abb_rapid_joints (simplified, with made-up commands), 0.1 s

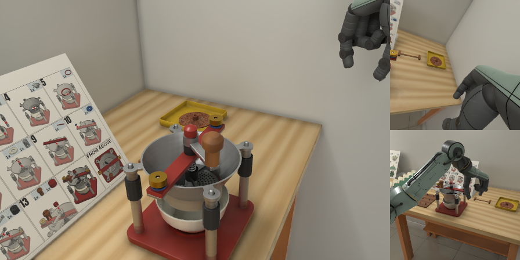R joints 28 2 125 0 -90 0, 509 -201 275, 1 0 -100, 89 -46 0, 29, tips 19 22 148, 20 90 150, 8 52 89, -13 48 79. Torso joints 840. Base. Camera 387 444 482, 54 -68 -50, -79 -61 -2
MoveAbsJ [27.6,2.2,124.7,0.4,-89.6,0.3], v10, fine, tool0;
g_MoveTo 29.4;
Set_thumb [19.2,22.4,148.3];
Set_index [19.9,89.9,149.8];
Set_middle [7.6,51.9,89.1];
Set_ring [-13.3,48.3,79.2];
Set_torso [840.0];
Set_base [0.0,0.0,0.0];

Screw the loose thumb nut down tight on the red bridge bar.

MoveAbsJ [29.4,2.2,125.4,1.8,-90.5,-2.0], v150, fine, tool0;
g_MoveTo 30.0;
Set_thumb [19.3,22.3,148.3];
Set_index [19.2,90.2,149.8];
Set_middle [7.5,52.5,88.5];
Set_ring [-13.3,48.3,79.4];
Set_base [0.1,0.0,0.0];
